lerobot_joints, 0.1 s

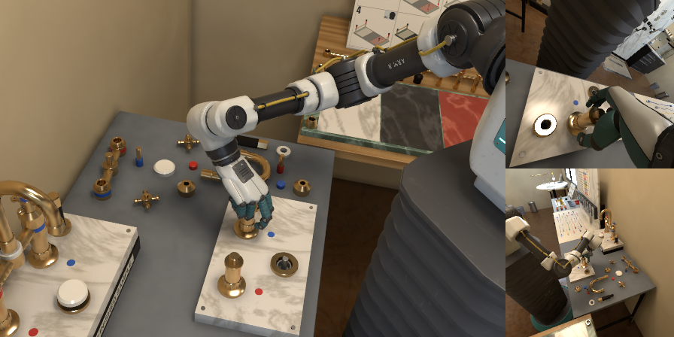R joints -3 44 102 82 -103 -97, 289 -347 85, 0 1 -100, -37 93 1, 54, tips 15 12 124, 24 81 125, 6 81 126, -10 40 66, -22 39 60. Torso joints 453. Base. Camera 701 304 938, -39 -62 -69, -88 46 8
{"j1.pos": -2.7, "j2.pos": 44.2, "j3.pos": 102.3, "j4.pos": 81.7, "j5.pos": -103.0, "j6.pos": -97.0, "grip.pos": 56, "thumb_x.pos": 15.0, "thumb_y.pos": 12.4, "thumb_z.pos": 124.1, "index_x.pos": 23.8, "index_y.pos": 81.2, "index_z.pos": 125.3, "middle_x.pos": 6.0, "middle_y.pos": 81.1, "middle_z.pos": 125.6, "ring_x.pos": -10.1, "ring_y.pos": 40.3, "ring_z.pos": 65.8, "little_x.pos": -21.7, "little_y.pos": 39.2, "little_z.pos": 59.6, "t1.pos": 453.3, "forward.pos": 0.0, "left.pos": 0.0, "turn_left.pos": 0.0}

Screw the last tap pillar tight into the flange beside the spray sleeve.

{"j1.pos": -2.7, "j2.pos": 44.2, "j3.pos": 102.3, "j4.pos": 81.6, "j5.pos": -103.0, "j6.pos": -96.9, "grip.pos": 46, "thumb_x.pos": 15.0, "thumb_y.pos": 17.4, "thumb_z.pos": 124.1, "index_x.pos": 23.8, "index_y.pos": 76.2, "index_z.pos": 125.3, "middle_x.pos": 6.0, "middle_y.pos": 76.1, "middle_z.pos": 125.6, "ring_x.pos": -9.9, "ring_y.pos": 40.0, "ring_z.pos": 65.2, "little_x.pos": -21.6, "little_y.pos": 39.2, "little_z.pos": 59.7, "t1.pos": 453.3, "forward.pos": -0.1, "left.pos": -0.1, "turn_left.pos": 0.0}
